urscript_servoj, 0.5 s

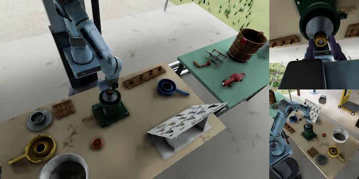R joints 19 29 30 105 -33 60 1, 540 27 240, 0 1 -100, 3 -100 -1, 36. Torso joints 455. Base. Camera 1032 -191 973, -48 36 -80, 50 86 9
servoj([0.3336, 0.4983, 0.5260, 1.8335, -0.5838, 1.0423, 0.0212])
rq_move(129)
set_torso([0.455])
set_base([0.000, 0.000, 0.0000])

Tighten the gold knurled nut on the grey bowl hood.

servoj([0.5295, 0.5304, 0.7769, 1.8856, -0.7493, 1.0762, -0.9382])
